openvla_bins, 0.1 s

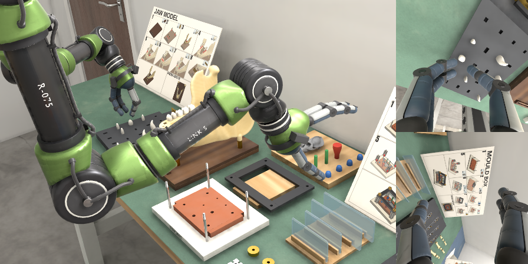R 268 19 1027, 85 18 50, 32 -92 -21, 126, tips 0 -75 146, 12 74 147, -12 74 147. L -227 -68 1660, 10 86 49, 82 21 -54, 18, tips 0 18 146, 12 -17 146, -12 -17 146. Base. Camera 809, -10 -87 -49

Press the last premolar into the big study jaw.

128 128 128 128 128 128 255 128 128 128 128 128 128 128 128 128 128 133 132 128 128 128 37 128 128 128 128 128 128 128 128 128 128 128 128
